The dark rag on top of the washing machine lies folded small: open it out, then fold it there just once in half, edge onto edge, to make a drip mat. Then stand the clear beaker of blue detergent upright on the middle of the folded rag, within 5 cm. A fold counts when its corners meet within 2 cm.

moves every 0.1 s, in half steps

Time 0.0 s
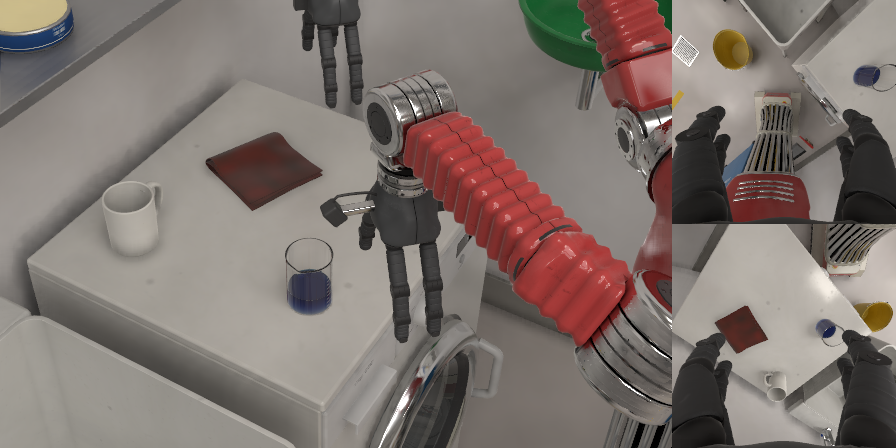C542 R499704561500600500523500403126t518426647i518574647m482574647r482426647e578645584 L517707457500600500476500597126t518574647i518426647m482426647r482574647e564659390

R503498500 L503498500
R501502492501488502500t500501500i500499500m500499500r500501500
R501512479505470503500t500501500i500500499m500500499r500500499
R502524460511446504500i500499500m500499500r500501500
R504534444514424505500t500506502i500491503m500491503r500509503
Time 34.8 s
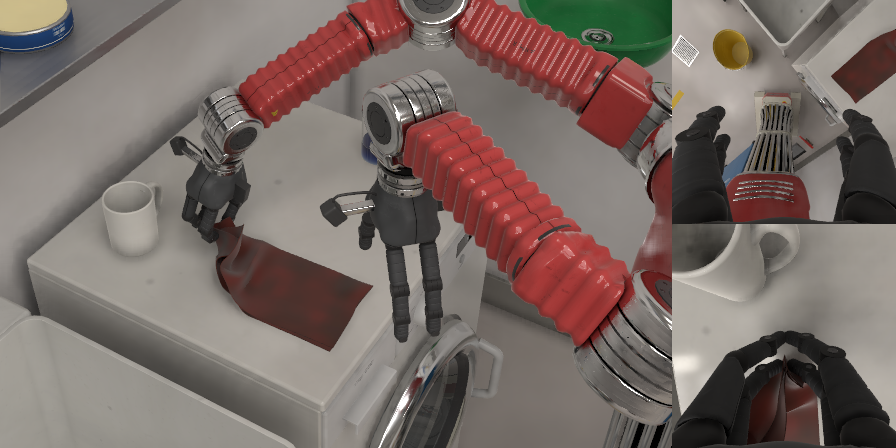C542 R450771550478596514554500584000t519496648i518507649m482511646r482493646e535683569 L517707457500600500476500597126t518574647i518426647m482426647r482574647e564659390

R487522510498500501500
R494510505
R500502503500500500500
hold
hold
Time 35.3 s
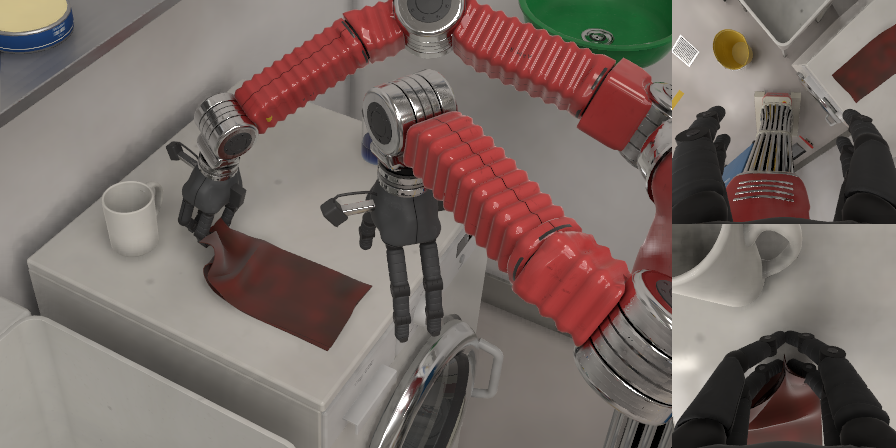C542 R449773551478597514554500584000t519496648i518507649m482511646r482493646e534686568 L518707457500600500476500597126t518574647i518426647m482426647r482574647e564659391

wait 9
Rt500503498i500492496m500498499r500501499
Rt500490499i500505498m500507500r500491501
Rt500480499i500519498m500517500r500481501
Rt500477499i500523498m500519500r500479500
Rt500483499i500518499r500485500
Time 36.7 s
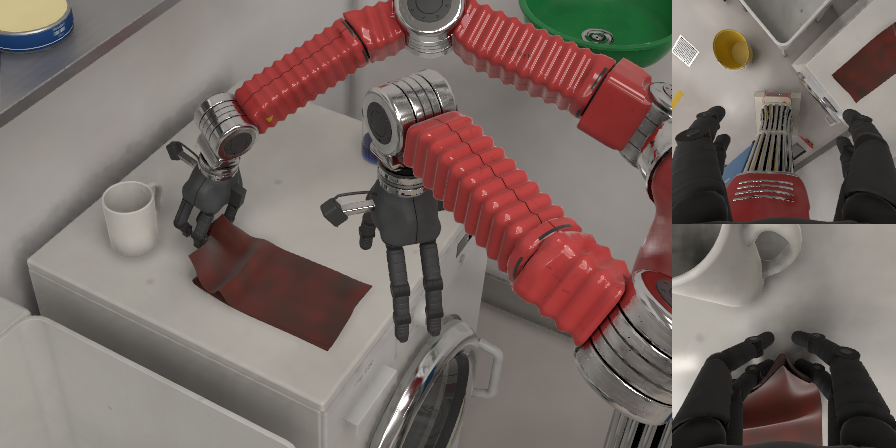C542 R449773551478597514554500584027t519478647i518521647m482524646r482478647e534686568 L518707457500600500476500597126t518574647i518426647m482426647r482574647e564659391

hold
hold
hold
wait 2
R501482502t500499500i500502500m500501500r500498500
R501464502t500498500i500503500m500502500r500497500
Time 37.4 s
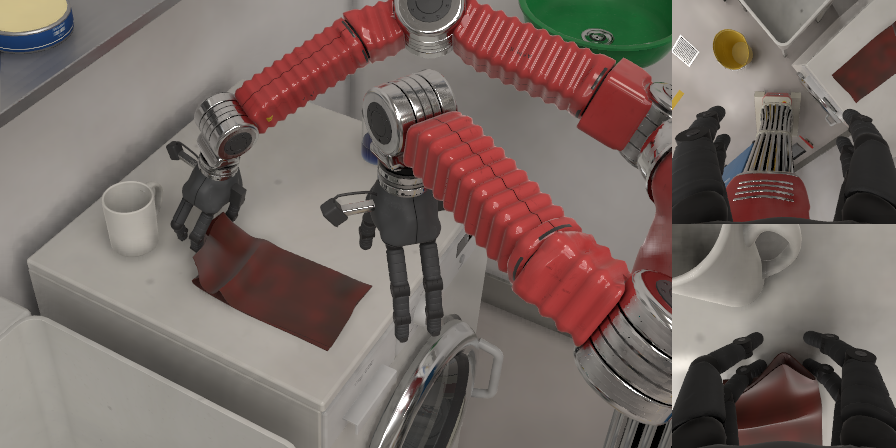C542 R449772551478597514554500584045t518470646i518530646m482530646r482470647e534686568 L518707457500600500476500597126t518574647i518426647m482426647r482574647e564659391

R504442502501500502500t500496500i500504500m500504500r500495500
R508430501502500503500t500498500i500502500m500502500r500498500e518474516
R514422499505500509500t500496500i500504500m500504500r500496500e526464523
R520424497508500514500t500498500i500502500m500502500r500498500
R521436494510500513500t500497500i500504500m500504500r500497500
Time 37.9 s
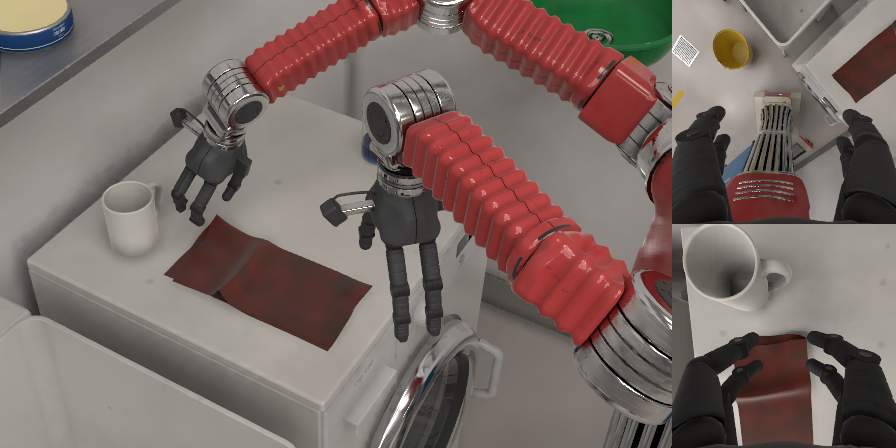C542 R451756551472594517554501584054t518465646i518535646m482534646r482465647e540677573 L517707457500600500476500597126t518574647i518426647m482426647r482574647e564659391

R516454495507500509500r500498500
R509476498r500498500
hold
hold
hold
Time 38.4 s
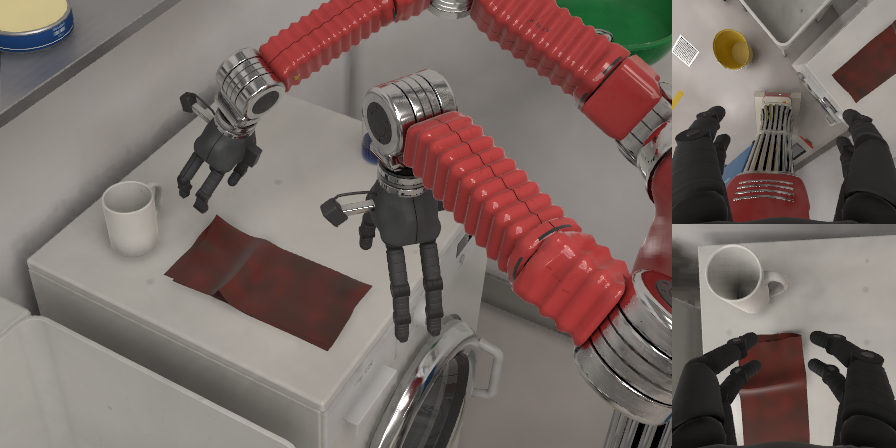C542 R453750551468593520554500584058t518464646i518537646m482537646r482463646e542673574 L518707457500600500476500597126t518574647i518426647m482426647r482574647e564659391

R503500488499484498500i500499500m500499500r500501500
R502502473500464497500t500501500r500502500
R504508459499442496500t500502500i500496500m500496500r500504500
R503510449498426494500t500508499i500488498m500488498r500512498
R504514444498420491500t500502500i500498500m500498500r500502500e496530511
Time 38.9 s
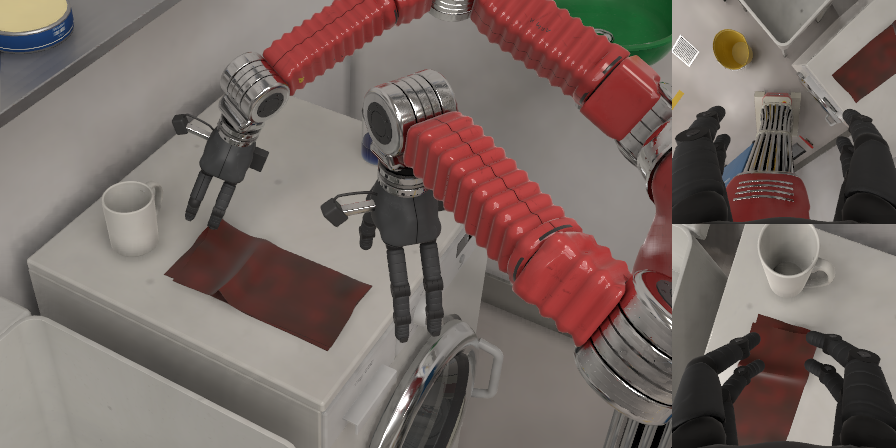C542 R453752541466594505513500599046t518468646i518530646m482530645r482470646e543675576 L518707457500600500476500597126t518574647i518426647m482426647r482574647e564659391

R504516441499418493500t500506499i500492499m500492499r500508499e490530503
R506524442499416496500t500498501i500504501m500504501r500496501e489520496
R507528444499418498500e487514490
R511534443499416498500e484512482
R512536445499420498500e481516479
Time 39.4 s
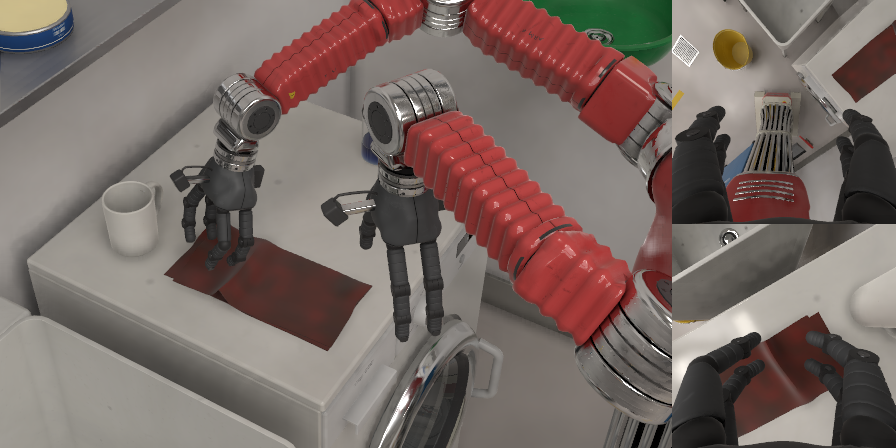C542 R455760525475595482442500582050t518467647i518533646m482533646r482468647e539680574 L518707457500600500476500597126t518574647i518426647m482426647r482574647e564659391

R508530455498434501500e482516481
R507522467498450501500e486516485
R504510482498472501500
R502502493
hold
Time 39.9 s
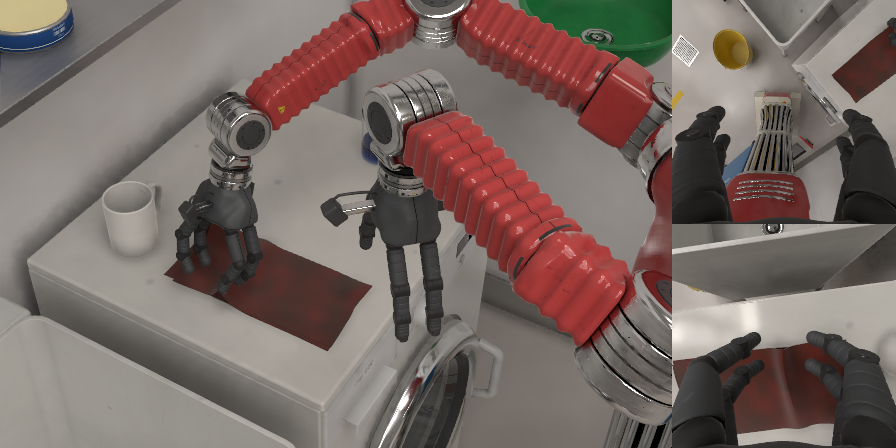C542 R456765519481595475421500561050t518467647i518533646m482533646r482467647e536683571 L518707457500600500476500597126t518574647i518426647m482426647r482574647e564659391

hold
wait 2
R504504502
R506516501
R507530499
R507536499
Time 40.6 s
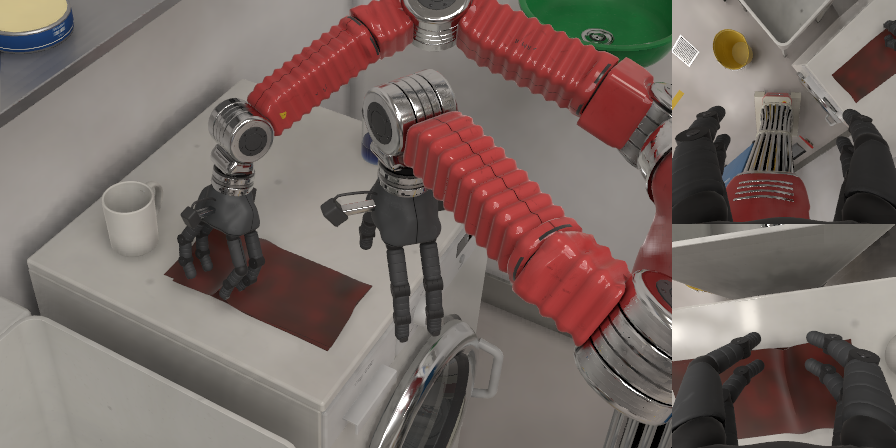C542 R457769519481595475421501561050t518467647i518533646m482533646r482467647e536685571 L518707457500600500476500597126t518574647i518426647m482426647r482574647e564659391

R507530499e493502491
R507522499e495496491
R504508499
hold
hold
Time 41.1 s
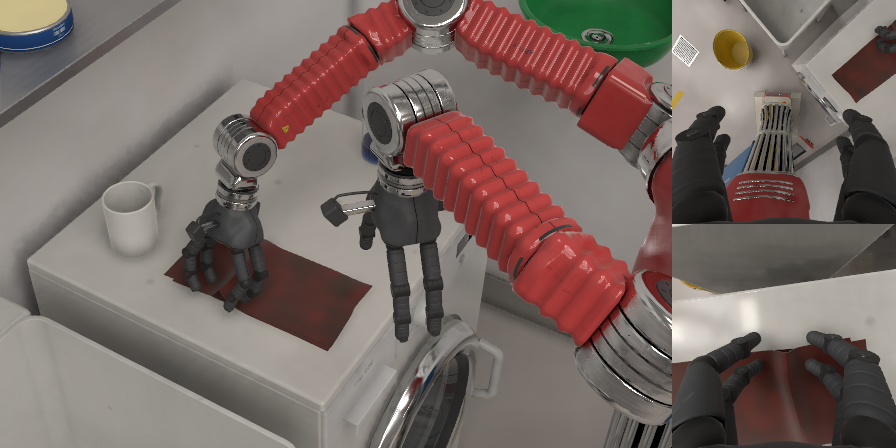C542 R458774519481595475421501561050t518467647i518533646m482533646r482467647e535685570 L518707457500600500476500597126t518574647i518426647m482426647r482574647e564659391

hold
Rt500502500i500499500m500499500r500502500
Rt500505500i500495500m500495500r500505500
Rt500509500i500492500m500492500r500508500
Rt500510500i500489500m500489500r500511500
Rt500505500i500495500m500496500r500505500
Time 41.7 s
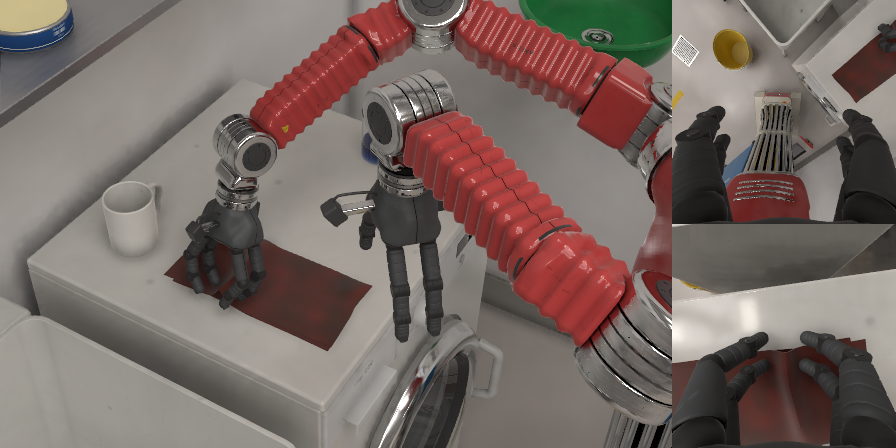C542 R458774519481595475421501561032t518477647i518524646m482524646r482476647e535685570 L518707457500600500476500597126t518574647i518426647m482426647r482574647e564659391

Rt500504500i500495500m500496500r500505500
Rt500503499i500497499m500497499r500504499
Rt500509497i500488496m500488496r500512496
Rt500502500i500498500m500498500r500502500
Rt500503501i500498501m500498501r500502501
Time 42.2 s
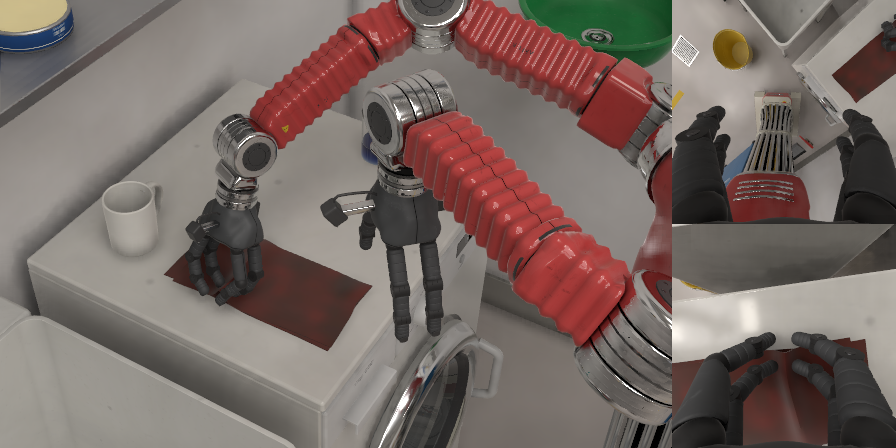C542 R458774519481595475421501561018t518483646i518517645m482518645r482484645e535685570 L518707457500600500476500597126t518574647i518426647m482426647r482574647e564659391

Ri500500502m500500502r500500502
Rt500504501i500497501m500498501r500503501
Rt500505500i500496500m500496500r500504500
Rt500505500i500496500m500496500r500505500
Rt500506500i500495500m500496500r500505500
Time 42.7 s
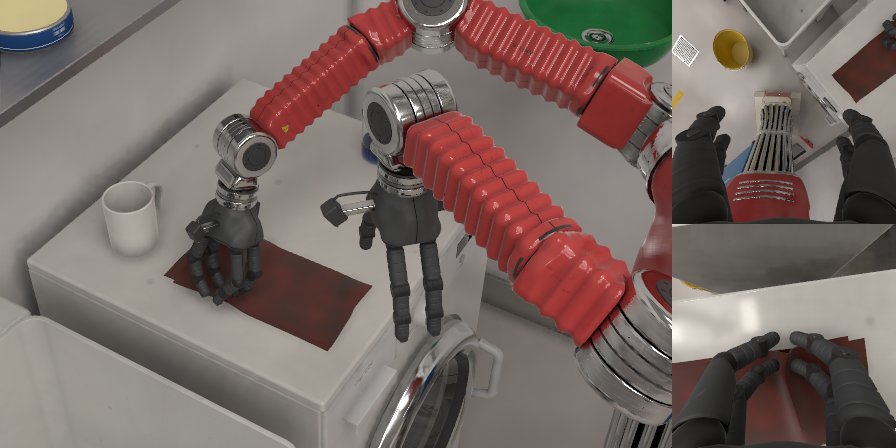C542 R458774519481595475421501561009t519489647i518514646m482515646r482488647e535685570 L518707457500600500476500597126t518574647i518426647m482426647r482574647e564659391

Rt500505500m500496500r500505500
Rt500505500i500496500m500496500r500505500
Rt500505500i500495500m500496500r500505500
Rt500505500i500495500m500495500r500506500
Rt500505500i500495500m500495500r500506499
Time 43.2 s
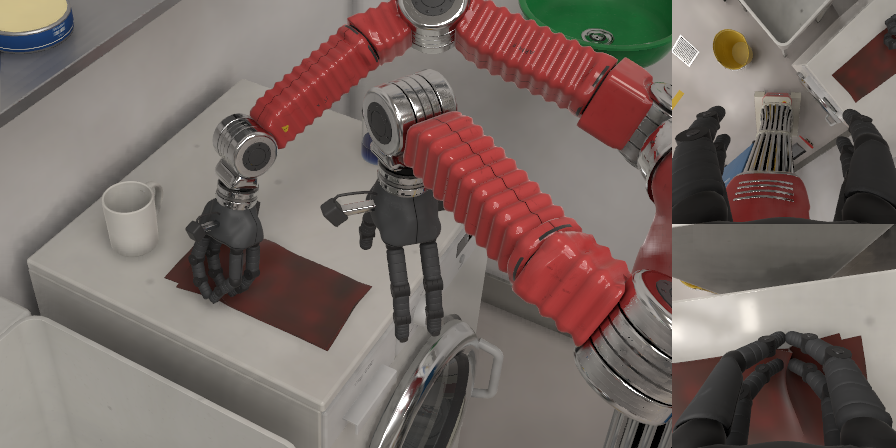C542 R458774519481595475421500561000t519496647i518509647m482512647r482492648e535685570 L518707457500600500476500597126t518574647i518426647m482426647r482574647e564659391

Ri500494500m500494500r500507499
Rt500504499i500493499m500493499r500508499
Ri500492499m500497499r500504499
Rt500509496i500489495m500489495r500511495
Rt500518490i500476486m500475487r500524486
R503496500t500527482i500463474m500463476r500537474
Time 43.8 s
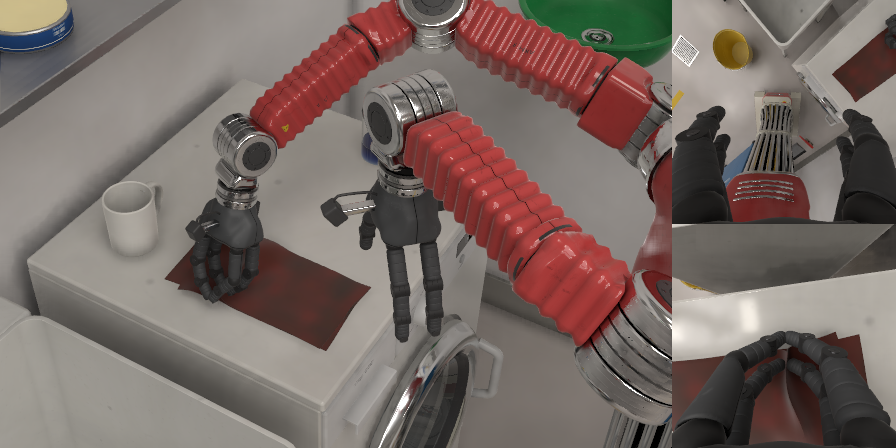C542 R458774519481595475421500561000t519497647i518507648m482510647r482494648e535685570 L518707457500600500476500597126t518574647i518426647m482426647r482574647e564659391

R504488502t500533476i500456465m500456467r500544465
R505474506t500532478m500456468
R505460506t500531478r500543466
R506458508
R507466505
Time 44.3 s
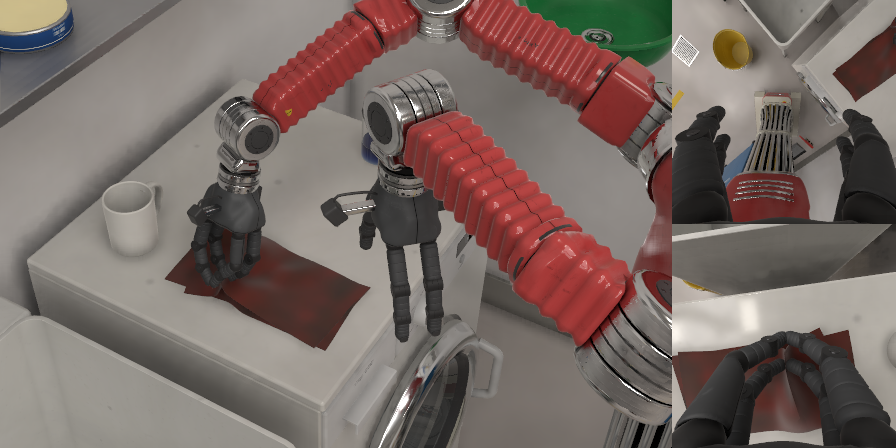C542 R459767520481595475421500561000t519498647i518507648m482509647r482495647e537682572 L518707457500600500476500597126t518574647i518426647m482426647r482574647e564659391

R505476503
hold
hold
hold
hold
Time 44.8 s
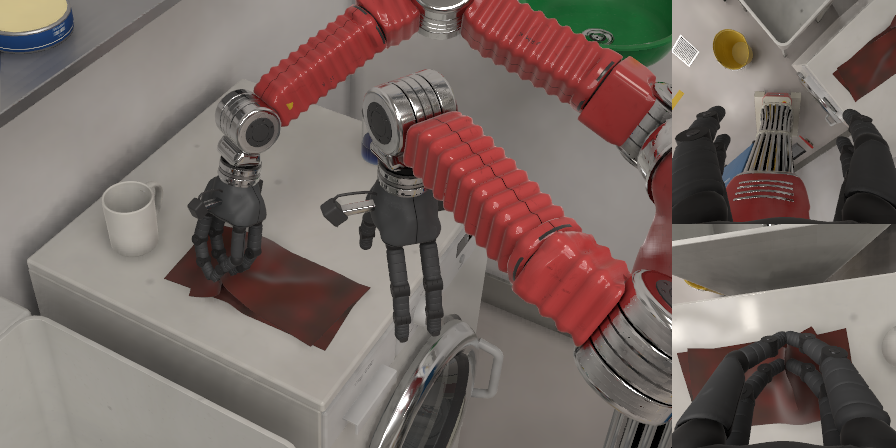C542 R459765520481595475421500561000t519498647i518507648m482509647r482495647e538680572 L518707457500600500476500597126t518574647i518426647m482426647r482574647e564659391

hold
hold
hold
hold
hold
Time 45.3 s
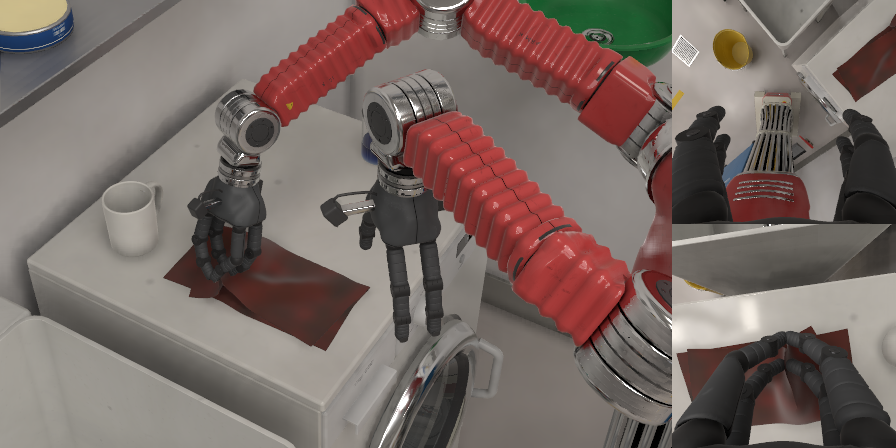C542 R459765520481595475421501561000t519498647i518507648m482509647r482495647e538680572 L518707457500600500476500597126t518574647i518426647m482426647r482574647e564659391

hold
hold
hold
hold
hold
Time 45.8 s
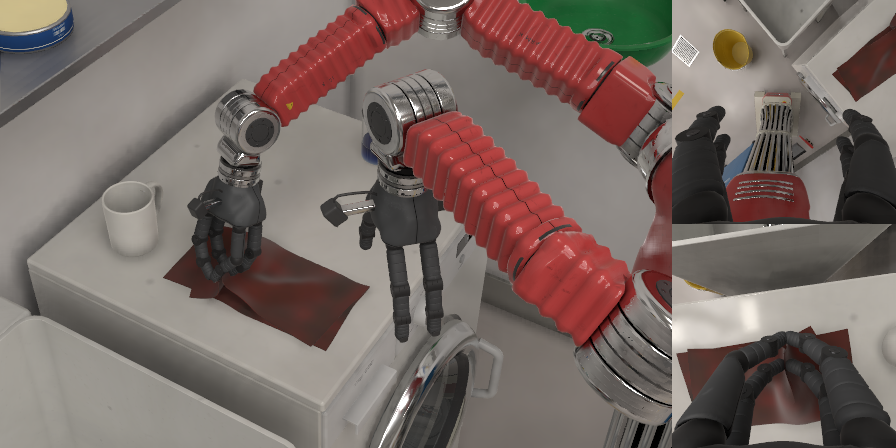C542 R459765520481595475421501561000t519498647i518507648m482509647r482495647e538680572 L518707457500600500476500597126t518574647i518426647m482426647r482574647e564659391

hold
hold
hold
hold
hold
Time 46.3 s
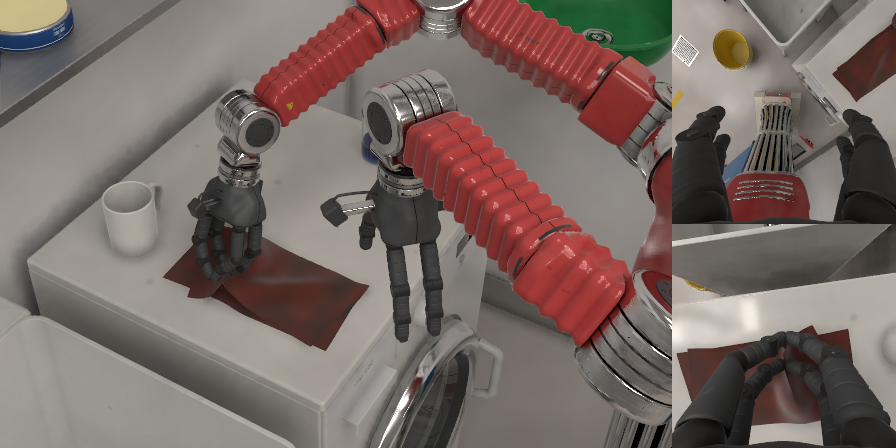C542 R459765520481595475421501561000t519498647i518507648m482509646r482495647e538680572 L518707457500600500476500597126t518574647i518426647m482426647r482574647e564659391

hold
hold
hold
hold
hold
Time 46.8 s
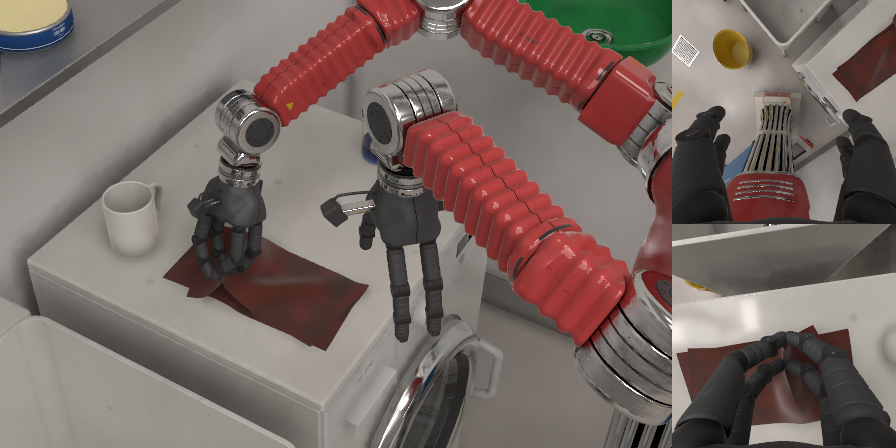C542 R459765520481595475421501561000t519498647i518507648m482508646r482495647e538680572 L518707457500600500476500597126t518574647i518426647m482426647r482574647e564659391

hold
hold
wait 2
R506482511502502499500t500529480i500459469m500460472r500541469
R512468521503502498500t500523486i500466478m500467481r500534478
R520450532505504496500t500518490i500473485m500475487r500526485
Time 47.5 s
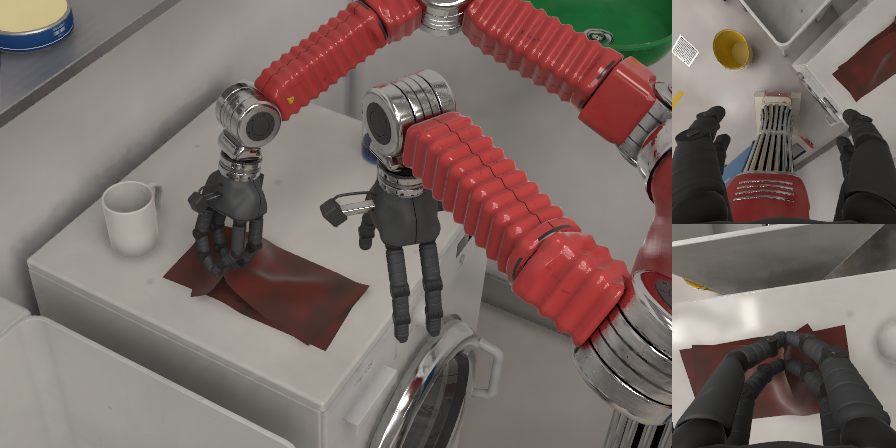C542 R460762522482595476421501562000t519498647i518507648m482509646r482494648e539679573 L517707457500600500476500597126t518574647i518426647m482426647r482574647e564659391

R525440541508506494500t500515493i500478489m500480491r500522489
R528438549508506494500t500513494i500481491m500483493r500519491
R532446554508506494500t500511495i500484492m500486494r500516492
R537458563508506494500t500510495i500486493m500487495r500514493
R539468566507504492500t500509496i500487494m500488495r500513494
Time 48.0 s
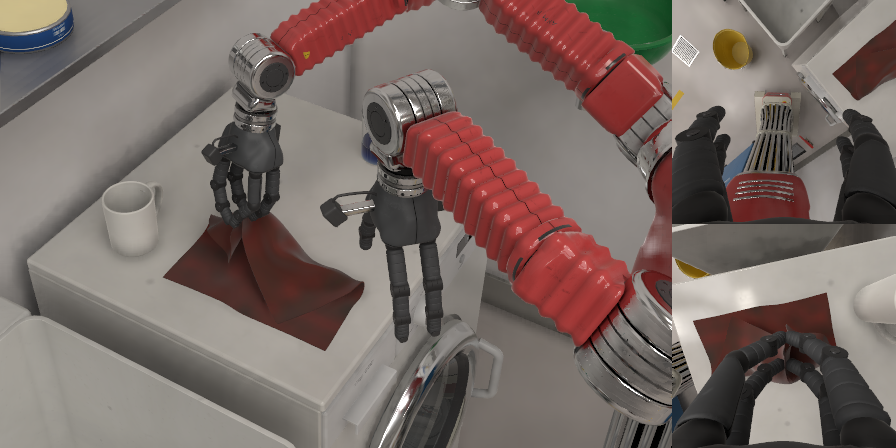C542 R467749536485597483425500566000t519497648i518508648m482509647r482494648e548672581 L518707457500600500476500597126t518574647i518426647m482426647r482574647e564659391

R539482569507504492500i500488495m500489496r500512495
R539492569508506494500t500508497i500488495m500490496r500511495
R539508566508506494500i500489495
R540520568507504492500t500507496m500491496r500510495
R537530567505504493500t500507497i500489496m500491497e528528536
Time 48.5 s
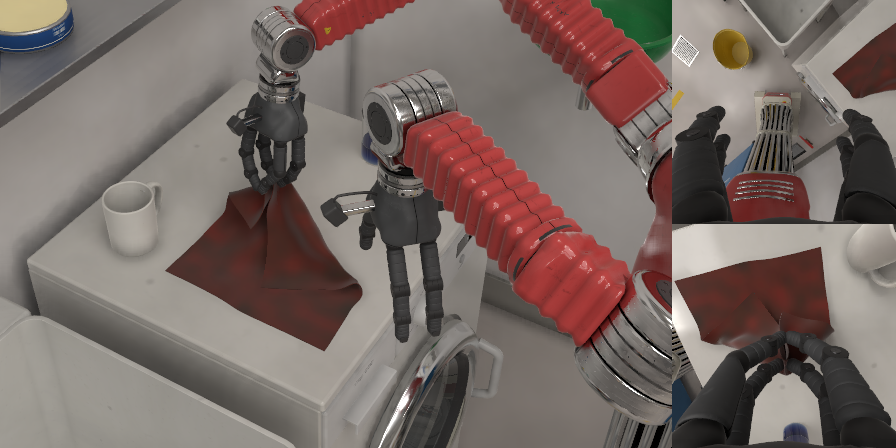C542 R477749554490599489428500569000t519497648i518509648m482509647r482493648e557674591 L518707457500600500476500597126t518574647i518426647m482426647r482574647e564659391

R534538562505506493500i500489496r500510496e525530531
R533546558506506495500e522532528
R531552552506504495500i500490496m500492497
R528556549506504495500
R526558546505504493500
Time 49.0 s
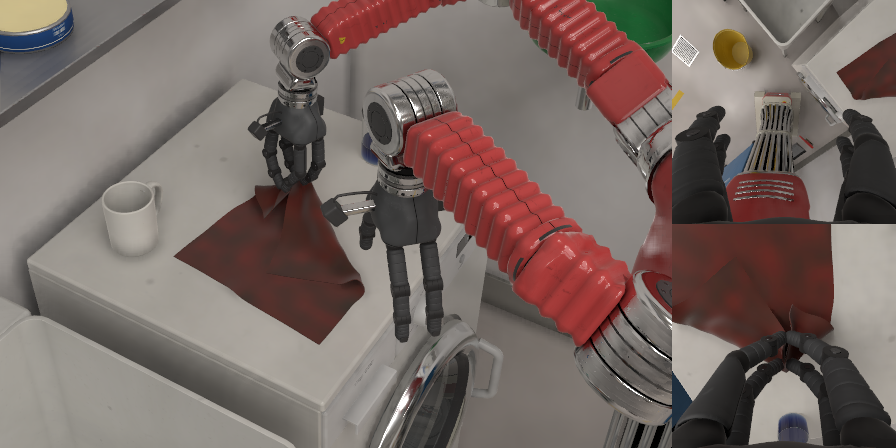C542 R485762569494600494431500572000t519497648i518509649m482509648r482493648e563682598 L518707457500600500476500597126t518574647i518426647m482426647r482574647e564659391

R522554538503504495500
R517548532503504498500
R512534521503502498500
R508524514r500510496
hold
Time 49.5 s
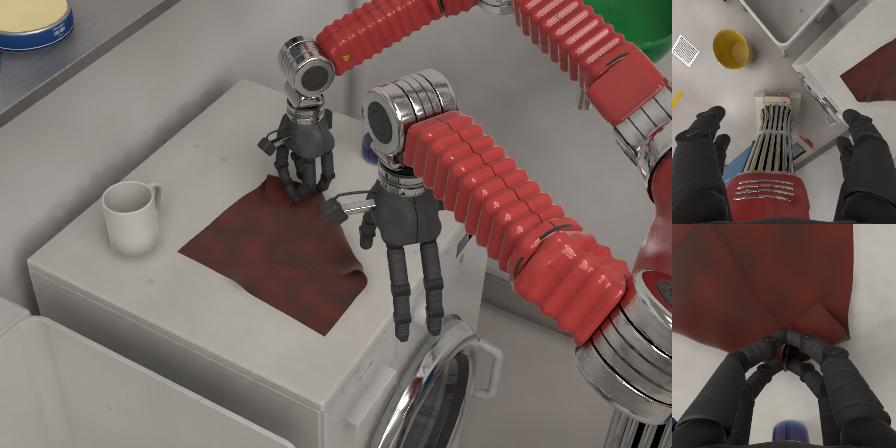C542 R488774576498600497433501574000t519497648i518509649m482509648r482493648e564686600 L518707457500600500476500597126t518574647i518426647m482426647r482574647e564659391

R504502502
hold
hold
hold
hold
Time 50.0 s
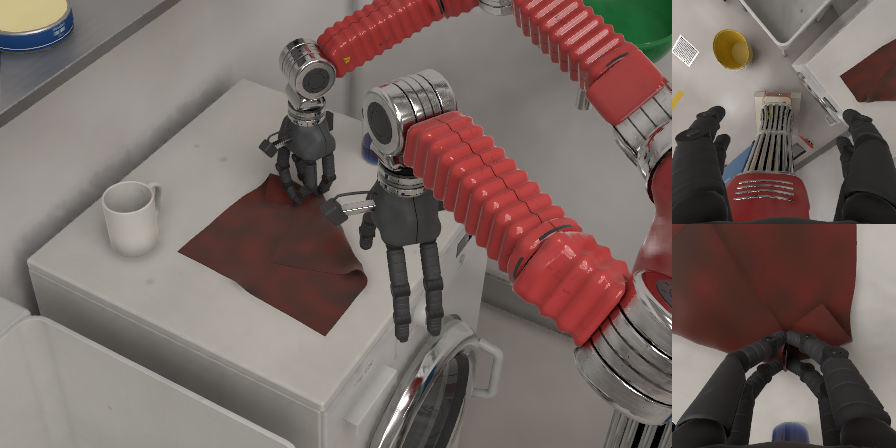C542 R489774576498600497433501574000t519497648i518509649m482509648r482493649e564686600 L518707457500600500476500597126t518574647i518426647m482426647r482574647e564659391

hold
Rt500506497
Rt500498498i500498497m500499498r500502497
Rt500481500i500513499m500514500r500485499
Rt500475500i500526499m500525500r500473499
Rt500473500i500526500m500525500r500473500
Rt500483499m500516499r500482499
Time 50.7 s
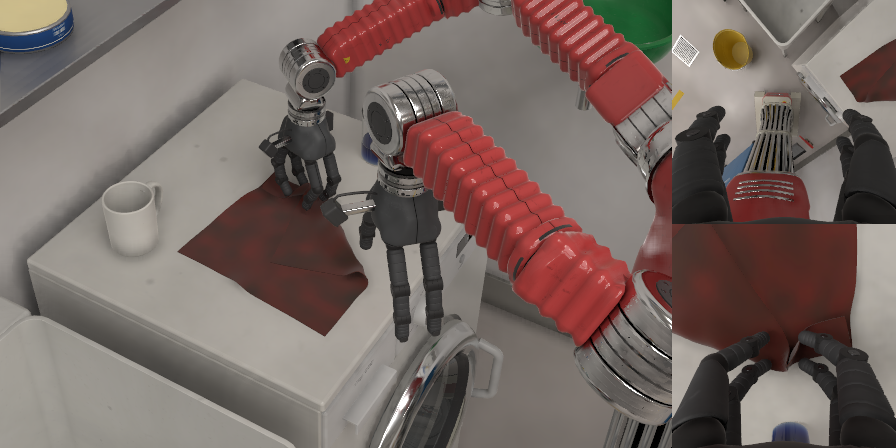C542 R489774576498600497433501574040t519473648i518529647m482529648r482472648e564686600 L518707457500600500476500597126t518574647i518426647m482426647r482574647e564659391

hold
hold
hold
hold
hold
R502480503t500499500i500501500
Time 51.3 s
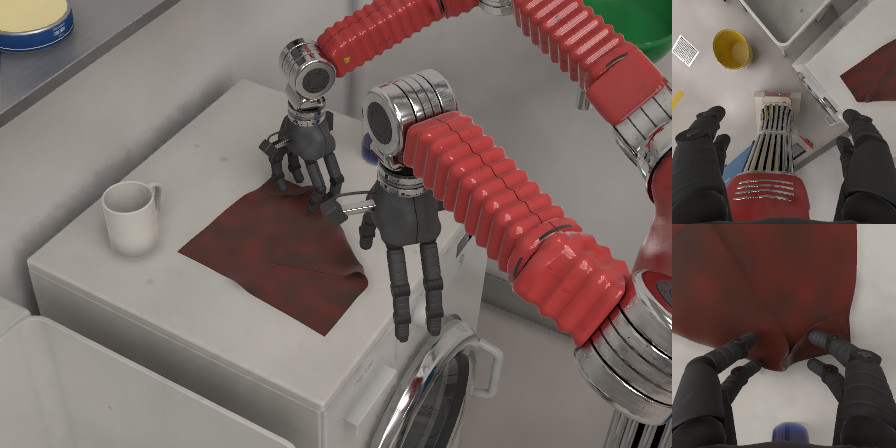C542 R489774576498600497433501574056t519464647i518536647m482536647r482464647e564686600 L518707457500600500476500597126t518574647i518426647m482426647r482574647e564659391

R502460503t500498500m500501500r500499500
R502442493500504503500t500498500i500502500m500502500r500498500
R498434478498510504500
R491436459495516507500
R484442441495522509500
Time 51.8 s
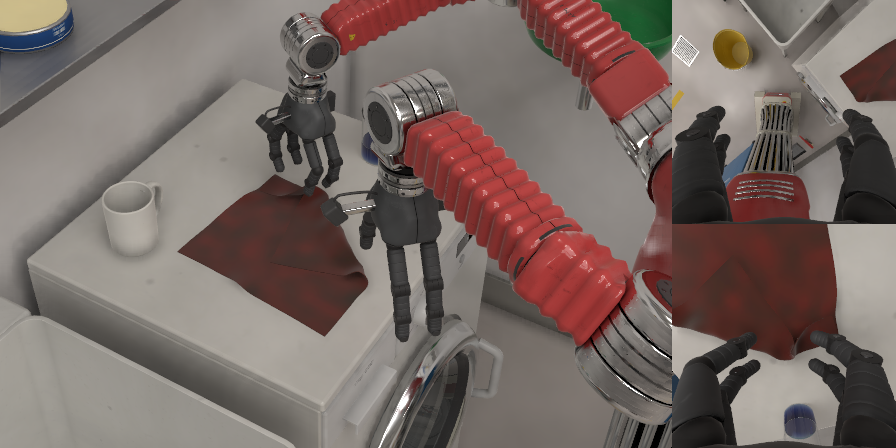C542 R487760571494600495439500579059t519462647i518538647m482538647r482462647e567683601 L518707457500600500476500597126t518574647i518426647m482426647r482574647e564659391

R483446432493524511500
R483450432493524511500e491482489
R487458444493520511500e493484491
R492470461495514507500e493486491
R497482480497508502500e498488494
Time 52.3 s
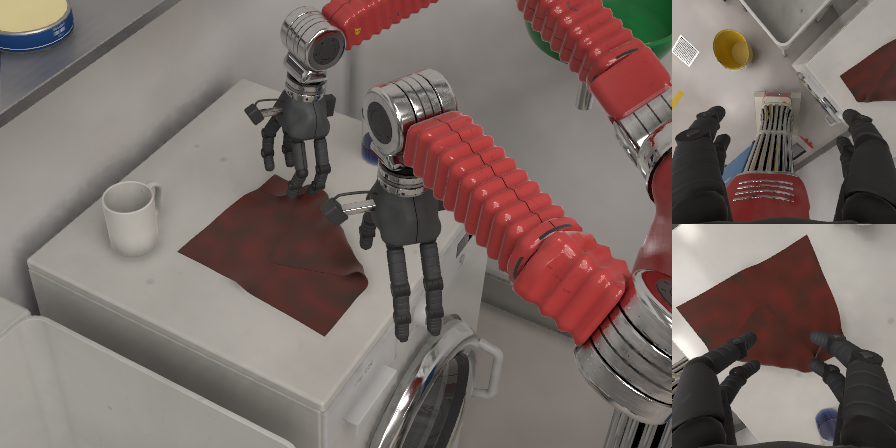C542 R483750556485599492454500589059t519462647i518538647m482538647r482462646e565677598 L518707457500600500476500597126t518574647i518426647m482426647r482574647e564659391

hold
R500496500498500501500
R501498502
hold
Re501486494
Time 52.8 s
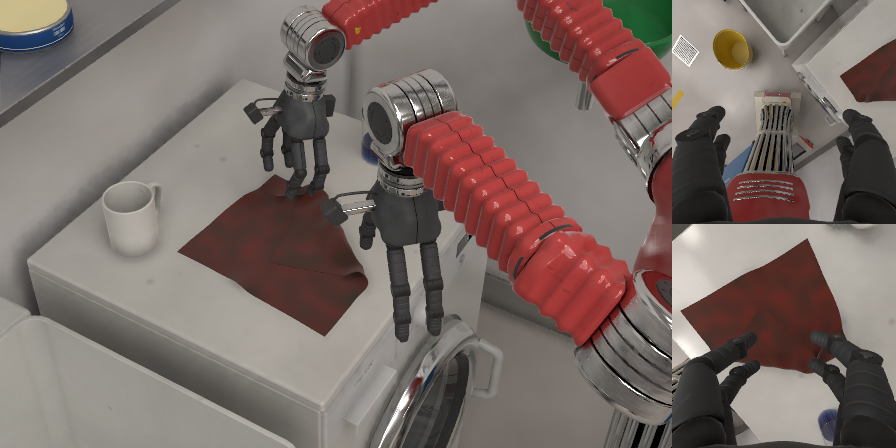C542 R483750556484598491454501589059t519462647i518538647m482538647r482462646e565677597 L518707457500600500476500597126t518574647i518426647m482426647r482574647e564659391

Re499468486
Re501458482
Re498456478
Re497454474
Re497462477
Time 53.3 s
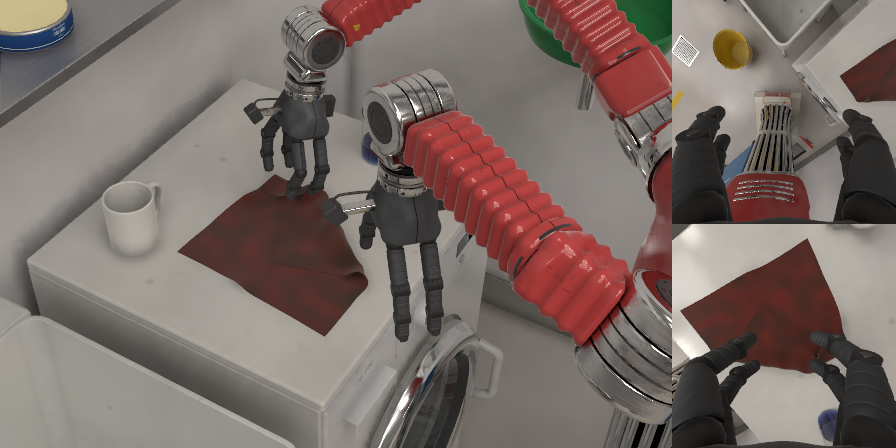C542 R483750556484598491454501589059t519462647i518538647m482538647r482462646e564667592 L518707457500600500476500597126t518574647i518426647m482426647r482574647e564659391

hold
hold
hold
hold
hold
R500504497500512503500
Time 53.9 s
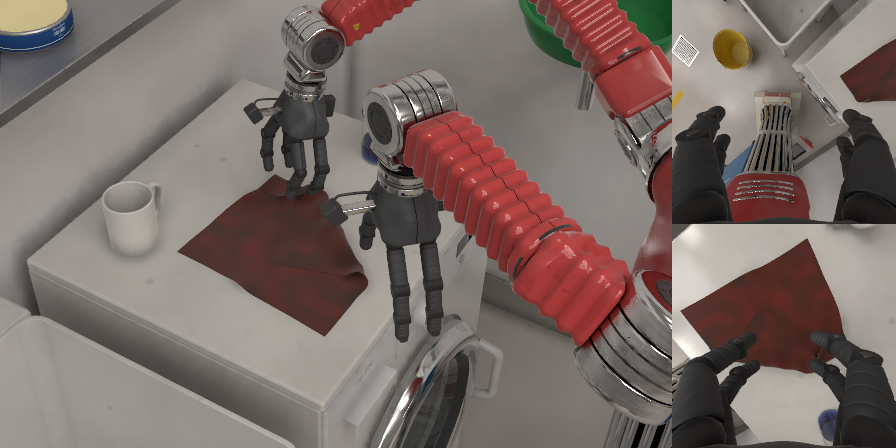C542 R483750556485598491454501589059t519462647i518538647m482538647r482462646e564664591 L518707457500600500476500597126t518574647i518426647m482426647r482574647e564659391

R499514496499524506500
R497522492499538508500
R495530491500548510500
R494532489500552513500
R493534488500554513500
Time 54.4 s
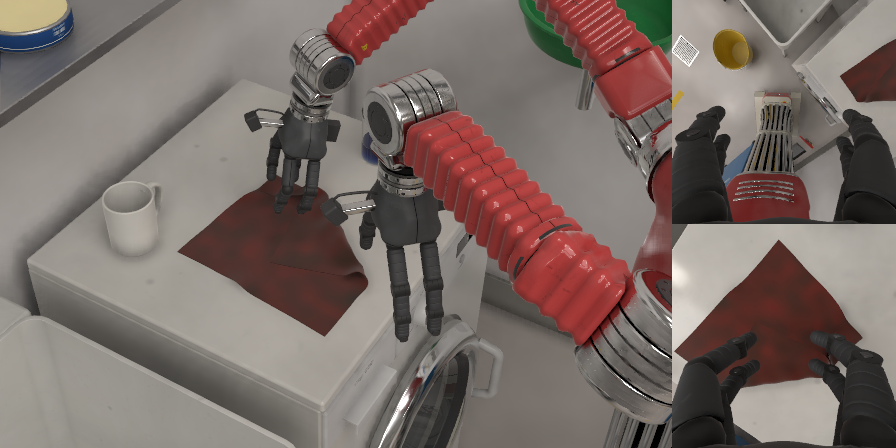C542 R482756554475597498487499599059t519462647i518538647m482538647r482462646e562660586 L518707457500600500476500597126t518574647i518426647m482426647r482574647e564659391

R493534488500554513500e470478455
R493536488500554513500e468496466
R494542489499546511500e467512477
R495546491499536508500e466524486
R498544494499520506500e473532498
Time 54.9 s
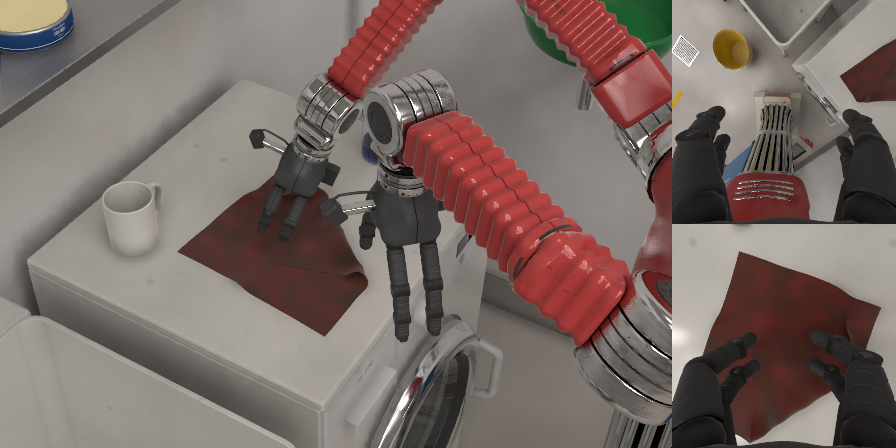C542 R479767552468594510528500596059t519462647i518538647m482538647r482462646e554659578 L518707457500600500476500597126t518574647i518426647m482426647r482574647e564659391

R499538496500508503500e480530503
R500522500e488516501
hold
hold
hold
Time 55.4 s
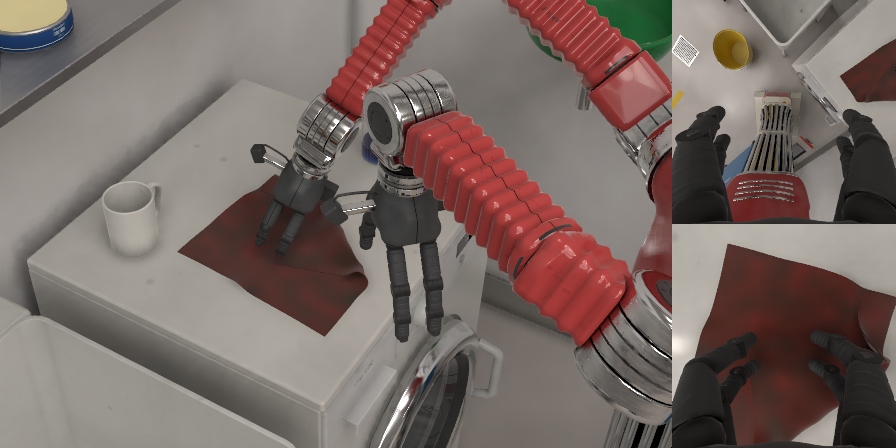C542 R479773551467594511532500595059t519462647i518538647m482538647r482462646e551663578 L518707457500600500476500597126t518574647i518426647m482426647r482574647e564659391

R503506500
R503512500
R503510500
hold
hold
Rt500502500i500498500m500498500r500502500
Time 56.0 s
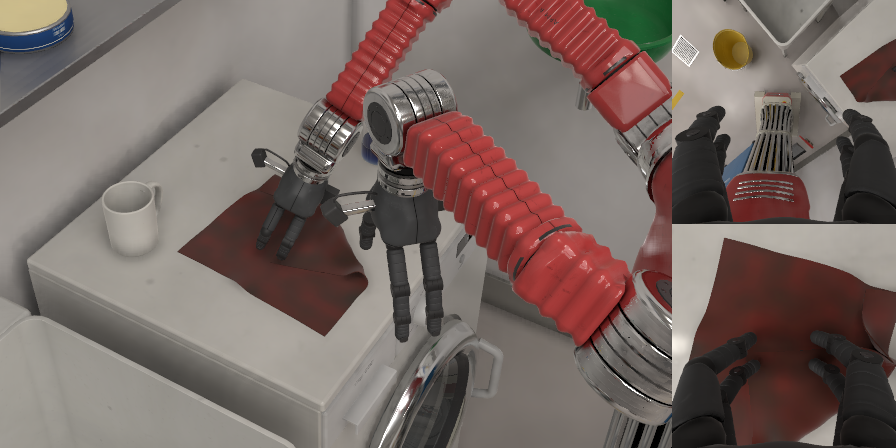C542 R479775551467594511532500595059t519462647i518538647m482538646r482462646e550664578 L518707457500600500476500597126t518574647i518426647m482426647r482574647e564659391

Rt500505500i500495500m500495500r500505500
Rt500505500
Rt500505500i500495500m500495500r500505500
Rt500505500i500494500m500495500r500505500
Rt500505500i500494500m500495500r500505500
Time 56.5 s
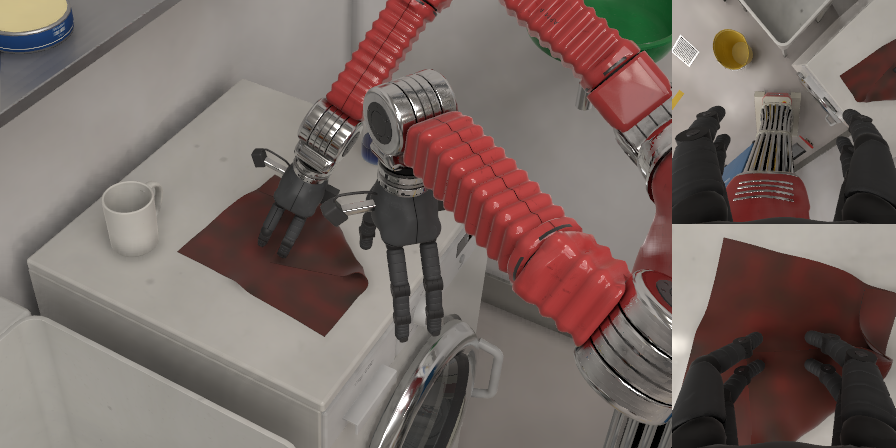C542 R479775551467594511532500595045t519470647i518531647m482532647r482469647e550664578 L518707457500600500476500597126t518574647i518426647m482426647r482574647e564659391

Rt500506500i500494500m500495500r500505500
Rt500506500i500494500m500495500r500505500
Rt500506500i500494500m500495500r500505500
Rt500506500i500494500m500495500r500505500
Rt500506500i500494500m500495500r500505500
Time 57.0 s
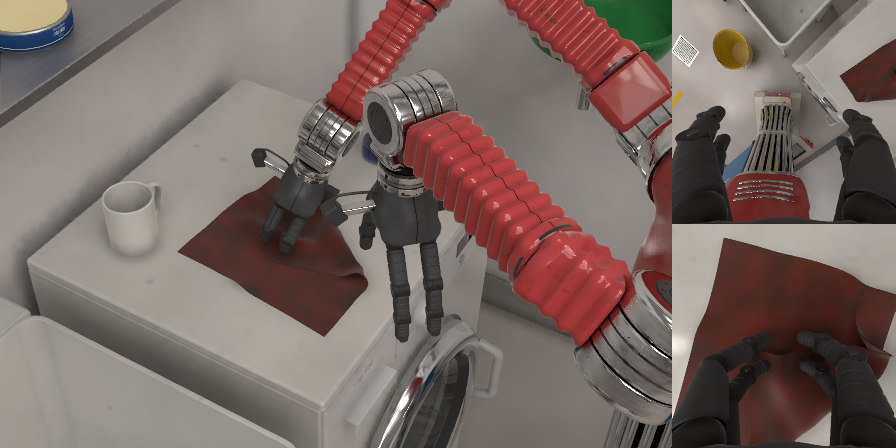C542 R479775551467594511532500595027t519479647i518522647m482526647r482476647e550664578 L518707457500600500476500597126t518574647i518426647m482426647r482574647e564659391

Rt500506500i500494500m500495500r500505500
Rt500506500i500494500m500495500r500505500
Rt500506500i500494500m500495500r500505500
Rt500506500i500494500m500495500r500505500
Rt500505500i500494500m500494500r500505500
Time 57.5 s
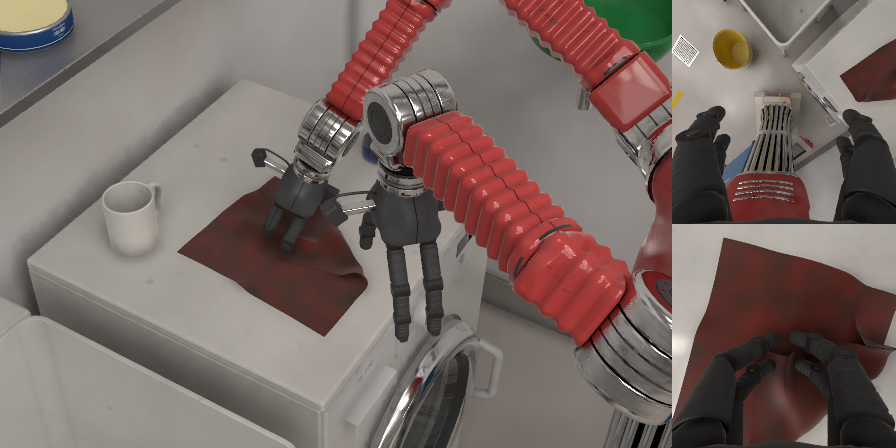C542 R479775551467594511532500595008t519489647i518513647m482520647r482482647e550664578 L518707457500600500476500597126t518574647i518426647m482426647r482574647e564659391

Rt500505500i500494500m500494500r500505500
Rt500505500i500494500m500494500r500505500
R500498500t500506500i500494500m500494500r500505500
Rt500506500i500493500m500494500r500505500
Rt500506500i500493499m500494500r500506500
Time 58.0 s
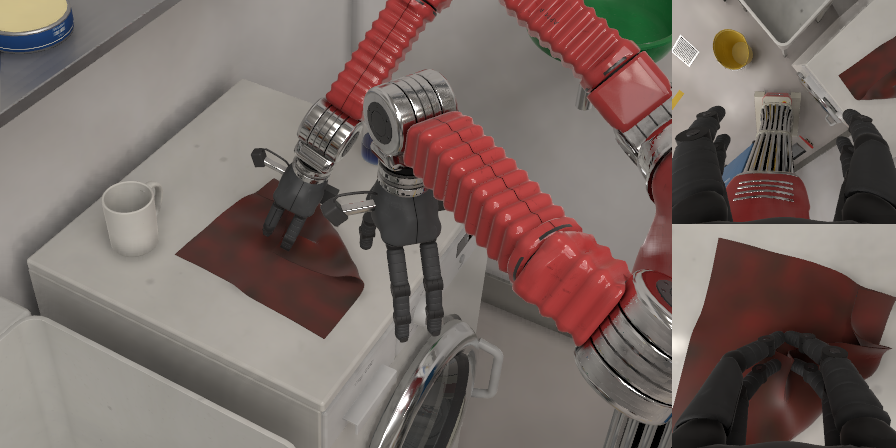C542 R479775551467594511532500595000t519495648i518508649m482513647r482489647e550664578 L518707457500600500476500597126t518574647i518426647m482426647r482574647e564659391

Rt500505499i500492498m500493499r500506500
Rm500493499r500506499
Rm500493499r500506499
Rm500495499r500507499
Rm500498499
Rt500508496i500488495m500491496r500508496
Rt500518490i500474486m500476488r500521488
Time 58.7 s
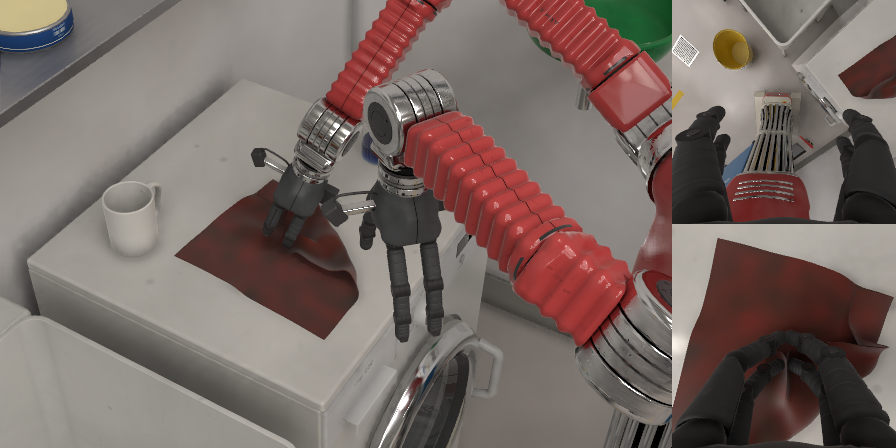C542 R479775551467594511532500595000t519496648i518507649m482511648r482493648e550664578 L518707457500600500476500597126t518574647i518426647m482426647r482574647e564659391

Rt500528482i500461473m500462476r500534476
R501494502t500533477i500453463m500455467r500542467
R504486502
R507474502
R508464504
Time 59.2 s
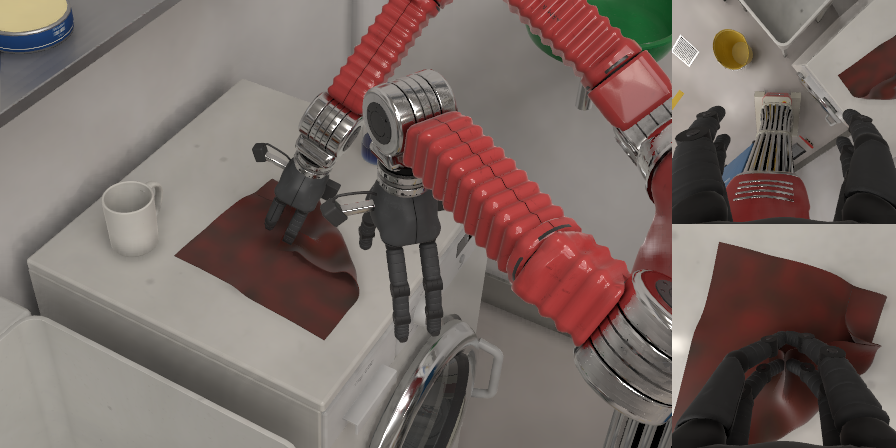C542 R480771551467594511532500595000t519498647i518507649m482509647r482494647e551663578 L518707457500600500476500597126t518574647i518426647m482426647r482574647e564659391

R507462502
R507468502
R506478501
hold
hold
